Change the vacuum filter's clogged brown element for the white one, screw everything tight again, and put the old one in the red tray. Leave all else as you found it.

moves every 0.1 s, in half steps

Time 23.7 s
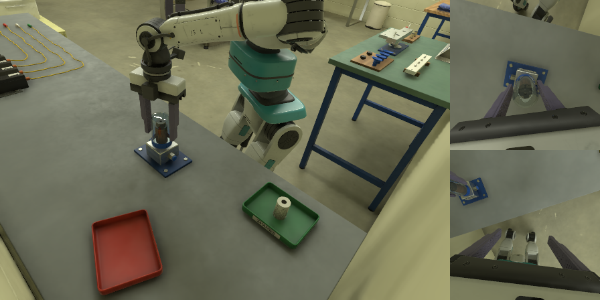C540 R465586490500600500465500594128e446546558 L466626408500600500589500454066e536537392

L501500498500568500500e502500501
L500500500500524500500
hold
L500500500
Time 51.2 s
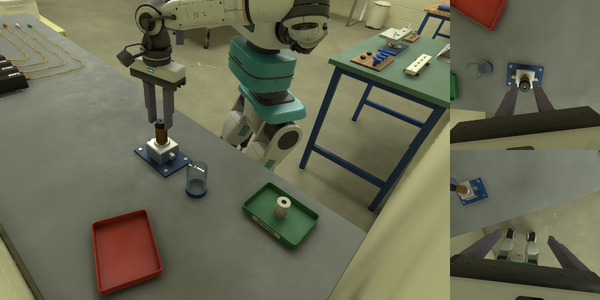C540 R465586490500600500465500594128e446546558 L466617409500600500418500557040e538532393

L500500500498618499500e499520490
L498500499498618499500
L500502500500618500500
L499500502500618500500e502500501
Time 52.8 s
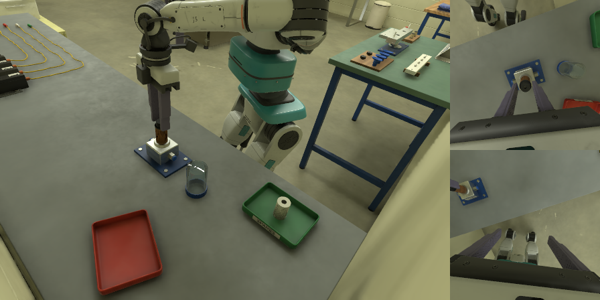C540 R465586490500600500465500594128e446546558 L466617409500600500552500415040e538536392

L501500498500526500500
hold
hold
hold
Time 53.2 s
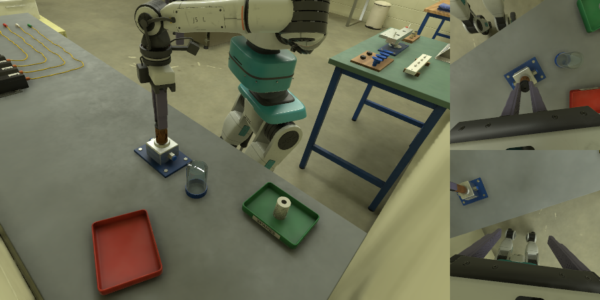C540 R465586490500600500465500594128e446546558 L466617409500600500542500409023e538537391

L499500502500450500500
L499500502500400500500
L500500500500382500500
L500500500500382500500
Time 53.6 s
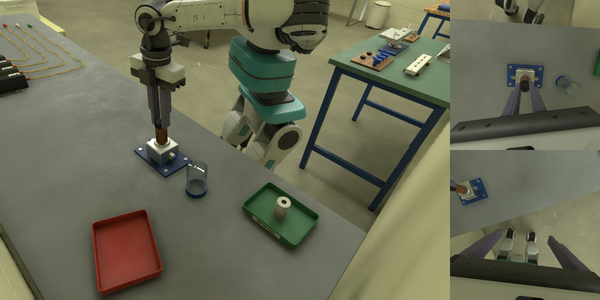C540 R465586490500600500465500594128e446546558 L466617409500600501591500458022e538534392

L500500500500380500500
L500500500500380500500
L500500500500382500500
L500500500500382500500
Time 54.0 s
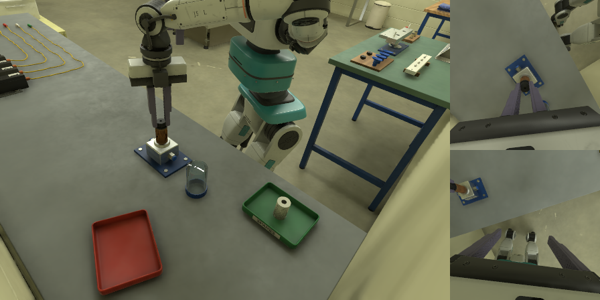C540 R465586490500600500465500594128e446546558 L466617409500600500589500545022e537530395

L500500500500380500500
L500498500500380500500
L500498500500382500500e497484510
L500498500500382500500e499498502
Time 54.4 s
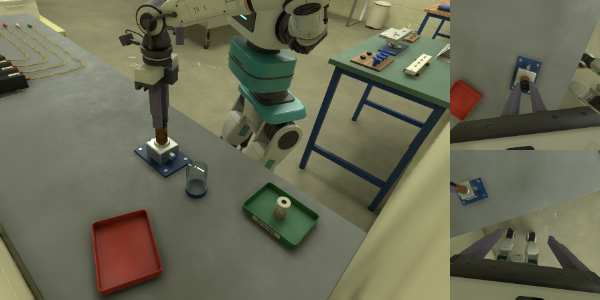C540 R465586490500600500465500594128e446546557 L466617409499600500521500598022e537526397

L500498500500382500500
L502498501500380500500e500500500
L502498501500380500500e500506496
L500498500500382500500e499504497
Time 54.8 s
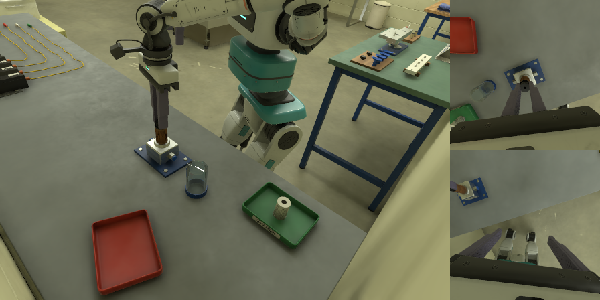C540 R465586490500600500465500594128e446546558 L466617409500600499436500577022e537526397

L500498500500382500500e498500499
L500498500500380500500e500500500
L500498500500380500500e499498502
L500498500502382501500e499498502
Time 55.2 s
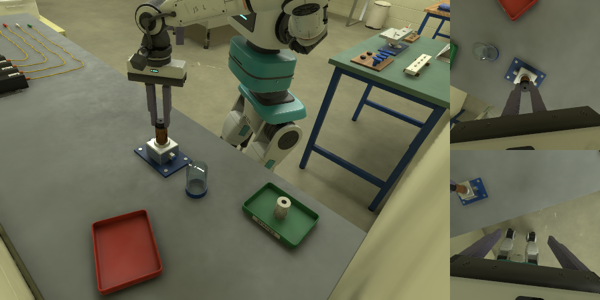C540 R465586490500600500465500594128e446546558 L466617409500600499400500498022e536526397

L500498500502382501500e502504497
L500498500500380500500e501502498
L500498500500380500500
L502498501500390500518
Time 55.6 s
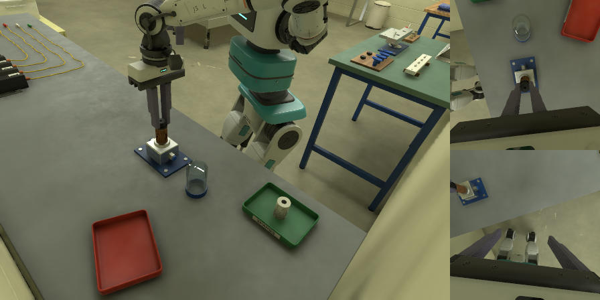C540 R465586490500600500465500594128e446546558 L466617409501600500438500421022e536525398

L500498500500430500500
L500498500500474500500
hold
hold
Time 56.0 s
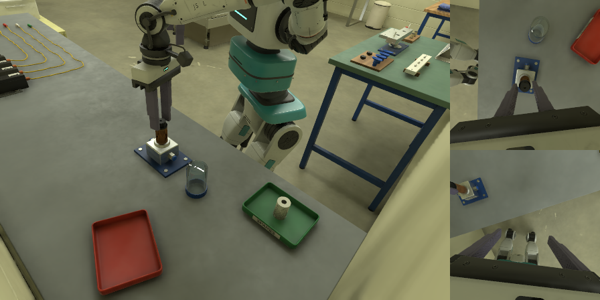C540 R465586490500600500465500594128e446546558 L466617409500600500456500410040e536523399

hold
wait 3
L500500500500550500500
L499500502500600500500
L499502502500618500500
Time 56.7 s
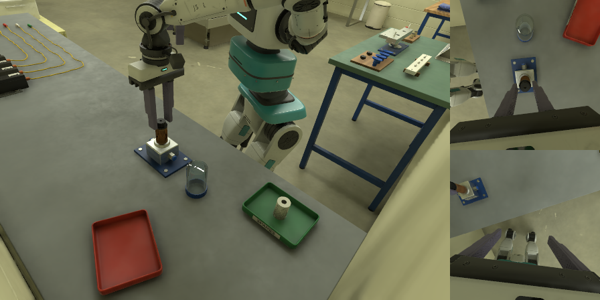C540 R465586490500600500465500594128e446546558 L466617409500600500427500432040e536525398

L502502501500618500500
L500502500500618500500
L500502500500618500500
L500500500500618500500
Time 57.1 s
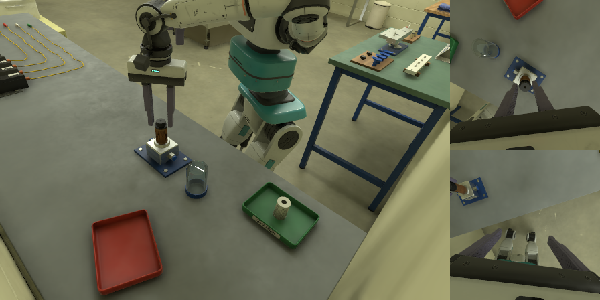C540 R465586490500600500465500594128e446546558 L466617409500600500401500514040e537530395

L502500501500620500500e503524486
L500500500500620500500
L500500500500618500500
L498500499500618500500
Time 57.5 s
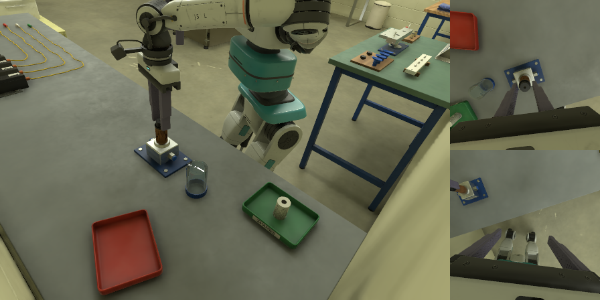C540 R465586490500600500465500594128e446546558 L466617409499600500450500586040e538534392

L500500500498618499500
L500500500498618499500
L500502500500620500500e500504500
L500502500500620500500
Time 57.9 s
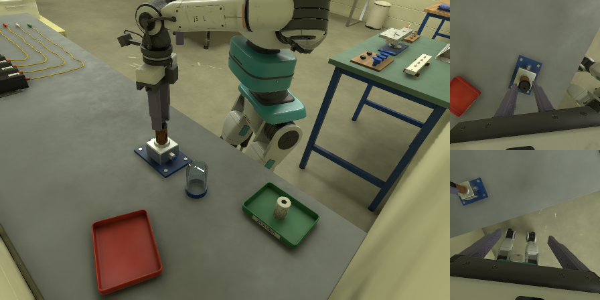C540 R465586490500600500465500594128e446546558 L466617409500600500536500593040e538536392

L500500500500618500500e499494502
L500500500500618500500
L497500501500620500500
L500502500500618500500e499498502
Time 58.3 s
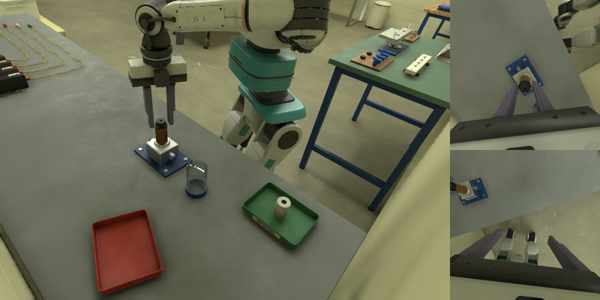C540 R465586490500600500465500594128e446546558 L466617409500600500596500529040e538536391

L499500497500618500500
L500498500500620500500
L500500500500620500500e501498503
L500500500500618500500
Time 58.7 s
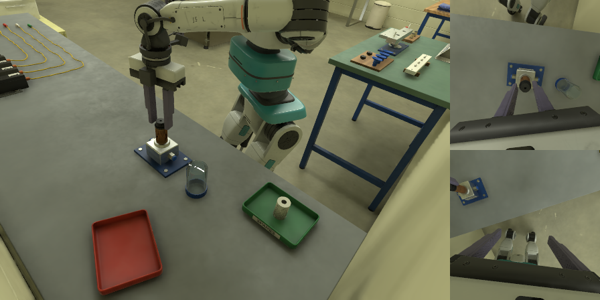C540 R465586490500600500465500594128e446546558 L466617409500600500583500444040e537536392

L500498500500610500472
L501500498500570500500
L500502500
L499502502502504501500
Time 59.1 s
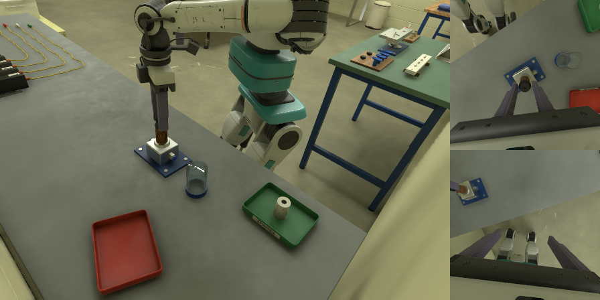C540 R465586490500600500465500594128e446546558 L466617409500600500542500409039e538537391

hold
L499500502500500500500
hold
hold
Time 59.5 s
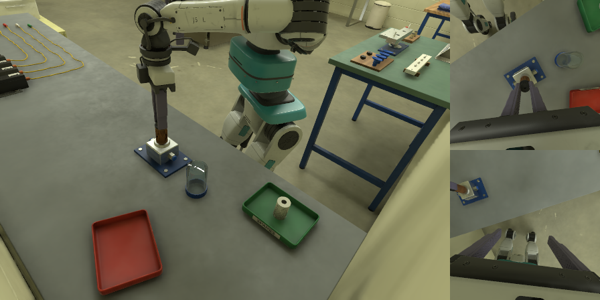C540 R465586490500600500465500594128e446546557 L466617409500600500542500409023e538537391

hold
hold
L499500502500450500500
L499500502500400500500
L499500502500382500500
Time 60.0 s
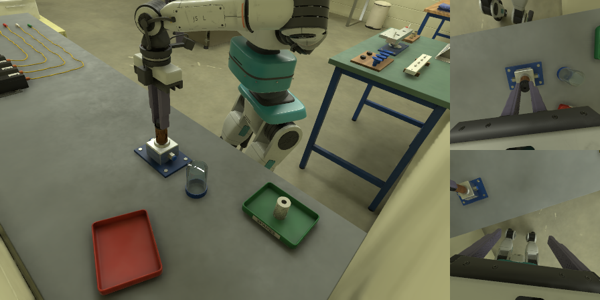C540 R465586490500600500465500594128e446546557 L466617408500600500579500438023e538535392

L499500502500380500500
L499500502500380500500
L499500502500380500500
L499500502500380500500
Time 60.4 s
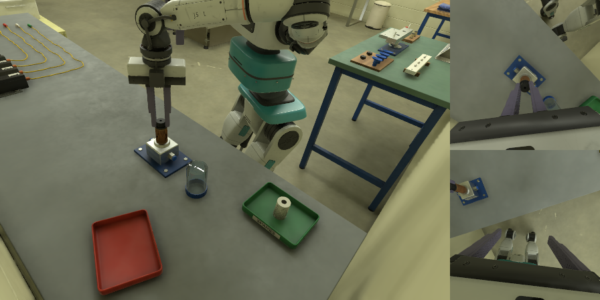C540 R465586490500600500465500594128e446546557 L466617408500600500599500512023e537531394

L499500502500380500500
L499500502500380500500
L499500502500380500500
L499500502500380500500e499488506
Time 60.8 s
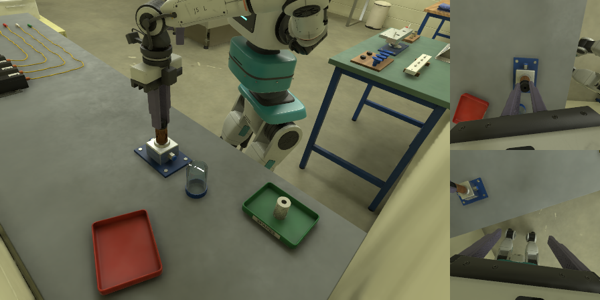C540 R465586490500600500465500594128e446546557 L466617408500600500542500591023e537526397

L499500502500380500500e500498500
L499500502500382500500e500500500
L499500502500382500500e500500500
L499500502500380500500e500498500
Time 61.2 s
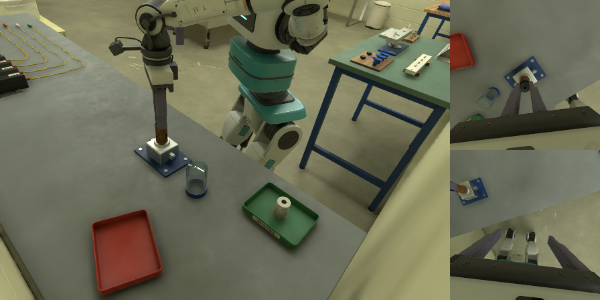C540 R465586490500600500465500594128e446546558 L466617409500600499455501589023e536526397

L500500500500380500500e500498500
L500500500500382500500e500500500
L500500500500382500500e502500501
L499498502500380500500e501504498
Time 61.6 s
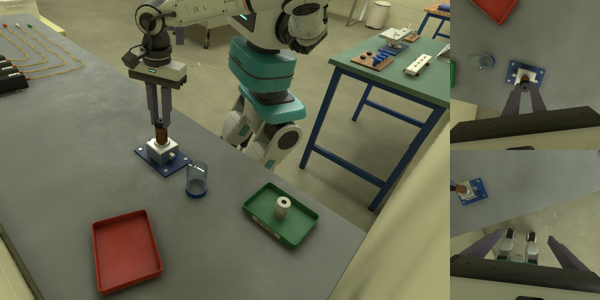C540 R465586490500600500465500594128e446546558 L466617409500600499402501521023e536526397

L499498502500380500500
L499498502500380500500e501500498
L499498502500382500500
L499498502500382500500e501490507
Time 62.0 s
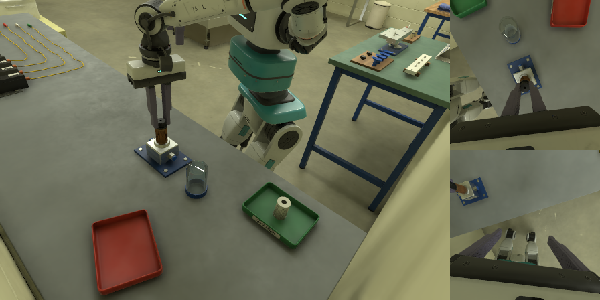C540 R465586490500600500465500594128e446546558 L466617409501600500423501436023e536525398

L499498502499388502517
L499498502500430500500
L502498501500476500500
hold
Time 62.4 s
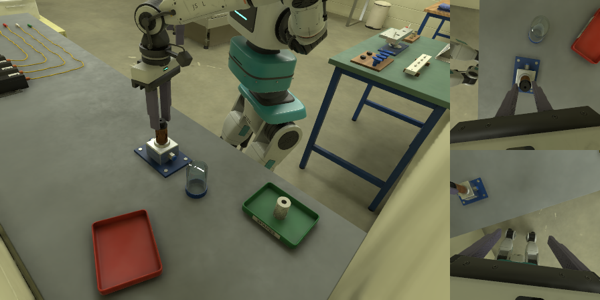C540 R465586490500600500465500594128e446546558 L466617409501600500456500410040e535523400

L500500500500500500500
L500502500
hold
hold
hold
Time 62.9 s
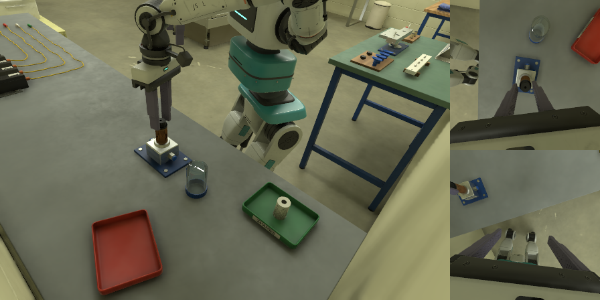C540 R465586490500600500465500594128e446546558 L466617409501600500456500410040e535523400

L501500498500550500500
L501500498500600500500
L500502500500618500500
L500500500500618500500
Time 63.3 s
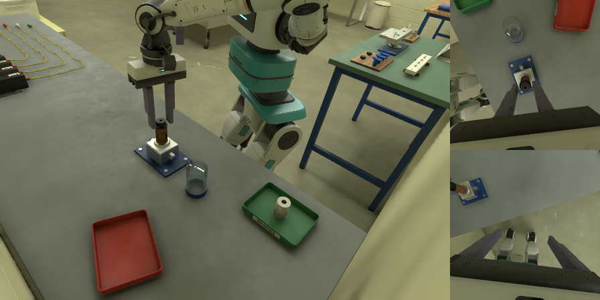C540 R465586490500600500465500594128e446546558 L466617409501600500414500450040e536526397

L498500499500618500500
L501500498500618500500
L500500500500618500500
L500500500501620498500
